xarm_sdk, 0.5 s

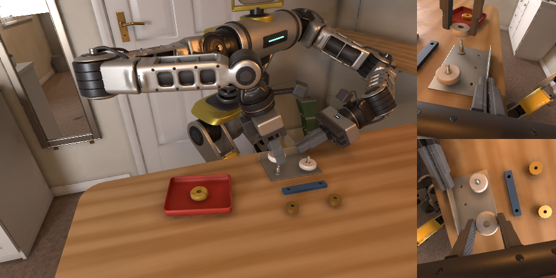R 320 -278 842, 19 27 -95, 83 -56 0, 38. L 316 -165 802, -50 -74 -45, -83 56 0, 3. Base. Camera 612 -709 1189, -67 55 -51, 67 73 -9
right.set_servo_cartesian([320.2, -277.8, 841.8, 179.9, -19.0, 55.6])
right.set_gripper_position(292)
left.set_servo_cartesian([316.1, -164.6, 802.0, -179.7, -63.3, -124.0])
left.set_gripper_position(20)
base.move(0.0, 0.0, 0.0)

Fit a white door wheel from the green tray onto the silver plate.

right.set_servo_cartesian([319.0, -271.6, 838.0, 179.9, -19.0, 56.4])
right.set_gripper_position(2)
left.set_servo_cartesian([316.1, -164.5, 802.1, -179.6, -63.3, -124.1])
left.set_gripper_position(4)
